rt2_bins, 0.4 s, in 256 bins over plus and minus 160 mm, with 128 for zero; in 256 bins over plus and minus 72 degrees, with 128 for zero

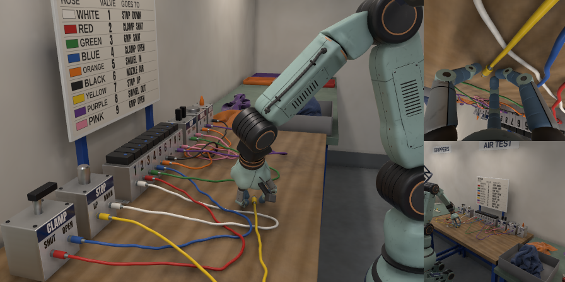R 349 -4 17, 13 -47 -87, 98 22 3, 20, tips 0 -34 146, 9 5 146, -9 5 146. Base. Camera 173 887 461, 28 -91 -30, -96 -29 -1

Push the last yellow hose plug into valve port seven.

0 128 128 126 128 128 128 233 128 138 128 127 128 128 128 128 128 128 128 128
